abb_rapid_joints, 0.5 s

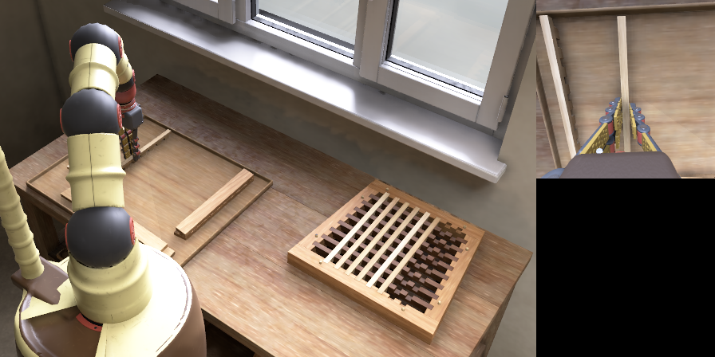R joints -43 46 29 63 0 42 44, 541 484 39, 0 0 -100, -2 -100 0, 13. Torso joints 259. Base. Camera -485 -761 1388, 59 43 -68, 58 -81 0
MoveAbsJ [-43.3,46.3,29.1,62.5,0.3,41.7,44.5], vmax, fine, tool0;
g_MoveTo 13.3;
Set_torso [259.3];
Set_base [0.0,0.0,0.0];

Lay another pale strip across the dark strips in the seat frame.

MoveAbsJ [-43.3,44.8,28.9,63.3,0.3,42.6,44.4], vmax, fine, tool0;
g_MoveTo 8.7;
Set_base [0.0,-0.1,0.0];
